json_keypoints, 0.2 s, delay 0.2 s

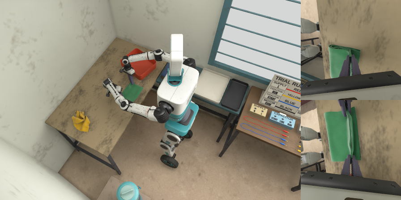R 544 -117 841, -25 18 -95, 92 -27 -29, 6. L 549 64 840, -24 -19 -95, 92 27 -29, 7. Base. Camera -273 875 2596, 28 -44 -85, -88 -47 -4
{"right": {"points": [573.0, -138.7, 955.3, 531.7, -113.4, 844.7, 555.4, -120.3, 837.3]}, "left": {"points": [578.1, 86.2, 954.5, 561.3, 67.4, 836.4, 536.6, 60.1, 844.1]}, "base": [0.0, 0.0, 0.000]}

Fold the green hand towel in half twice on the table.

{"right": {"points": [573.1, -138.7, 955.1, 524.8, -111.6, 846.7, 562.2, -122.4, 835.0]}, "left": {"points": [578.4, 86.2, 954.2, 562.7, 68.2, 835.7, 535.3, 60.0, 844.3]}}
